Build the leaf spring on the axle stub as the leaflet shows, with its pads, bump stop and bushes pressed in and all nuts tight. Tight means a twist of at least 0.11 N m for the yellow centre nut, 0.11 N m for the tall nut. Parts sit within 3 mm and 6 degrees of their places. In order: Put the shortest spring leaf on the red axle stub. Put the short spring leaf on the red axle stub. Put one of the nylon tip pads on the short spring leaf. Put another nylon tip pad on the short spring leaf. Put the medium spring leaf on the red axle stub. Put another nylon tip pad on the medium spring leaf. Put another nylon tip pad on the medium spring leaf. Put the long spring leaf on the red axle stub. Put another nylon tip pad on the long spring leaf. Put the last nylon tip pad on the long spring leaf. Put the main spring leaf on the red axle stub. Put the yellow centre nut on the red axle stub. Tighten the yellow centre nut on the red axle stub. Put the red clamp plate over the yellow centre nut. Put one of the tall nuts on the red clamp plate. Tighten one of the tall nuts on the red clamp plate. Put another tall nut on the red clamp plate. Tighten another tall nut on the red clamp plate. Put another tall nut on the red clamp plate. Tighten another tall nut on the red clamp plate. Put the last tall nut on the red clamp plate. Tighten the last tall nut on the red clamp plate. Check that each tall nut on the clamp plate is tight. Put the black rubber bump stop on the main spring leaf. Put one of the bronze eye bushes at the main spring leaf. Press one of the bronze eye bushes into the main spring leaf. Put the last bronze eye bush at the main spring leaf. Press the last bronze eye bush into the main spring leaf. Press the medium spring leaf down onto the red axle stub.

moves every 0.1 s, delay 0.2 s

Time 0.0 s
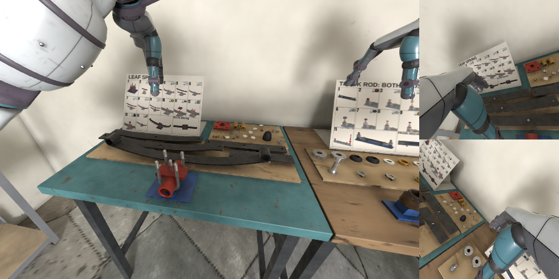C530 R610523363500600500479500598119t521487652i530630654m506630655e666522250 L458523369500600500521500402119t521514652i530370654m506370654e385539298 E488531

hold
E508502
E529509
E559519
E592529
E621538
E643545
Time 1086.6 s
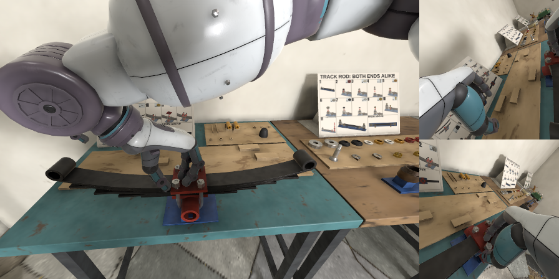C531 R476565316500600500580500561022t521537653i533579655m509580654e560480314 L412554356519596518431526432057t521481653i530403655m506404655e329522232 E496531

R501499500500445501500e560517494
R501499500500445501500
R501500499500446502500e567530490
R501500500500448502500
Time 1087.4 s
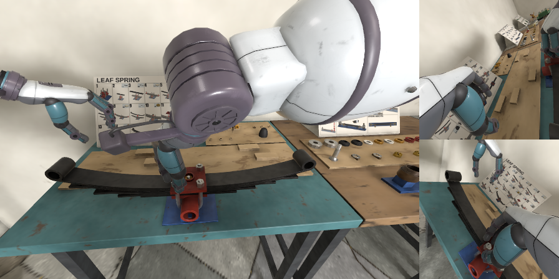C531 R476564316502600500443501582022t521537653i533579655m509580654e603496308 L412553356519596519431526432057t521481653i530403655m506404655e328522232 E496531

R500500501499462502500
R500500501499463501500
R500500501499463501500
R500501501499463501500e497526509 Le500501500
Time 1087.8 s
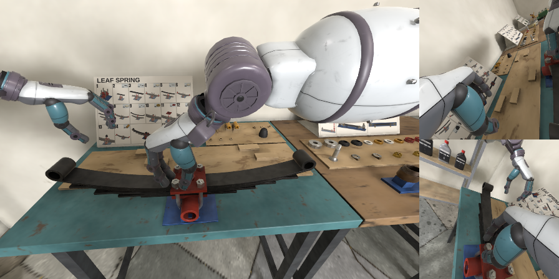C531 R476565316501600501407501537022t521537653i533579655m509579654e615507306 L412554356519596518431526432057t521481653i530403655m506404655e329521232 E496531

R500501501499462500500
R500500500499460500500
R499500500498457500500e473527521
R499501500499453499500
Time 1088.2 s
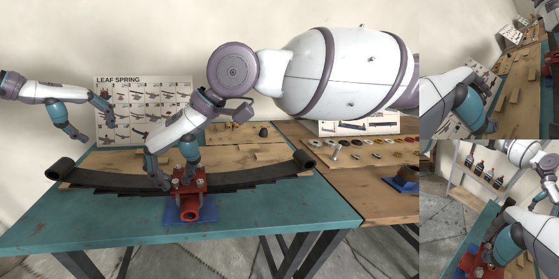C531 R476564316500600501401500484022t521537653i533579655m509579654e614518309 L412553356519597518431526432057t521481653i530403655m506404655e329521232 E496531

R499500500499448499500e454520526
R499500499499445499500
R498500499499444498500e442510524
R498501500500444498500
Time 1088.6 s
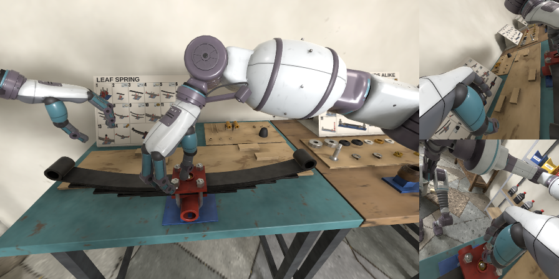C531 R477564316499600501435500424022t521537653i533579655m509579654e601528318 L412553356518597518431526432057t521481653i530403655m506404655e329521232 E496531

R498500500500444498500e443497516
R499500499500444498500e450471509
R498500499501444498500e456441501
R499500499501445498500e460427494 Le500501500
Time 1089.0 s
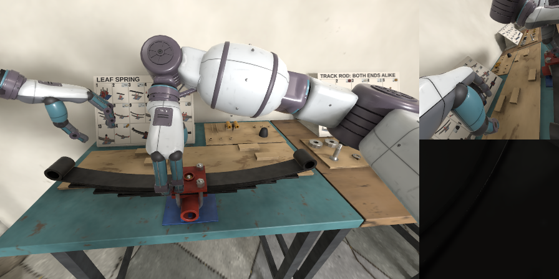C531 R476564316498600500510500401022t521537653i533579655m509579654e579532326 L412553356519597518431526432057t521481653i530403655m506404655e329521232 E496531

R500501499501445498500e464424487
R501501500501458498500e474444487
R501498500501480498500
R502500500
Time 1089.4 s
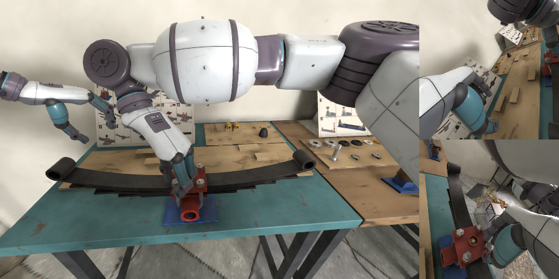C531 R476565316499600500578501437022t521537653i533579655m509579654e563507325 L412554356519597518431526432057t521481653i530403655m506404655e329522232 E496531

hold
R500500501500500500500i500498499
Rt500503500i500495499m500497500
Rt500505500i500494500m500495500
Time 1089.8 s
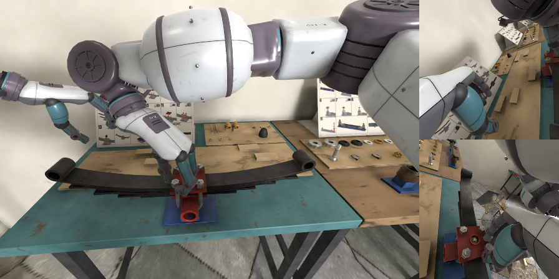C531 R476565316500600500583500444022t521537653i533579655m509579654e559500323 L412554356519597518431526432057t521481653i530403655m506404655e328521232 E496531

Ri500496500
Rt500501500i500496500m500495500
Rt500499500i500495500m500495500
Rm500495500
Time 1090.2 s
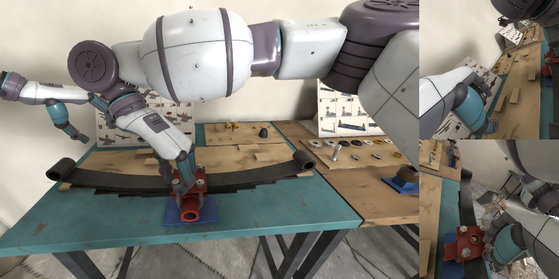C531 R476565316500600500583500444013t521540653i533573655m509575654e559500323 L412554356519596518431526432057t521481653i530403655m506404655e329522232 E496531

Ri500495500m500495500
Rt501505499i500498499m500499499
Rt501512497i499496498m500497498
Rt502519494i498494497m499494496
Ri498493497
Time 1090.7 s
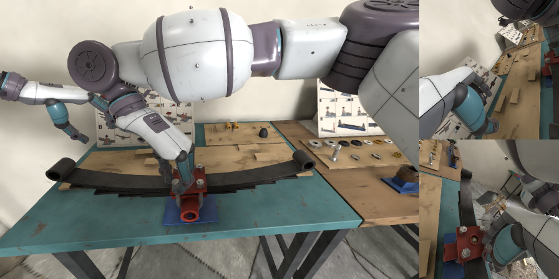C531 R476565316500600500583500444009t521539653i534569655m509570654e559500323 L412554356519597518431526432057t521481653i530403655m506404655e329522232 E496531

Rt502517495i498492497m499493497
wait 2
R500500499500513500500e505496498
R500500498500533500500e515494496
R500500499500547500500e525496495
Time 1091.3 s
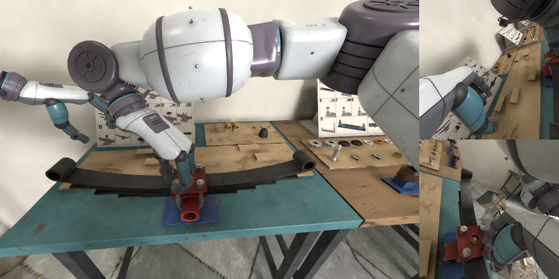C531 R476565316500600500583500444006t521542653i533568654m508569653e559500323 L412554356519597518431526432057t521481653i530403655m506404655e329522232 E496531

R501500499500551501500e534498494
R500500499500551501500e541507496
R500500500499551501500e548523498
R501500500499552501500e552528496
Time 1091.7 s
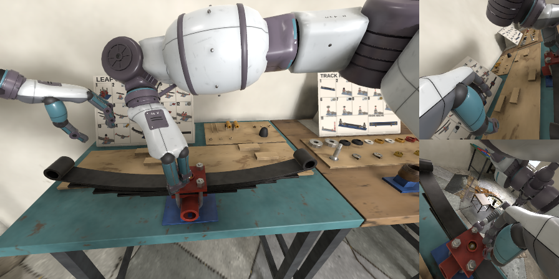C531 R476564316501600501539501408005t522542653i533569654m508568653e568497321 L412553356519597518431526432057t521481653i530403655m506404655e329521232 E496531

R501500500499552502500e554515488
R501500499500551502500t501516495e554508483
R500500499500551501500
R500501499500551501500
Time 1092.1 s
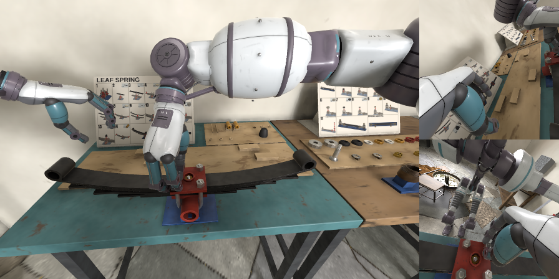C531 R476565316502600500465501406005t522543653i533569654m508568653e588504318 L412553356519596518431526432057t521481653i530403655m506404655e329521231 E496531

R500501499500551502500e541473468
R500500499501548502500
R500500499501543501500e519455467
R500500500501539501500e507448467
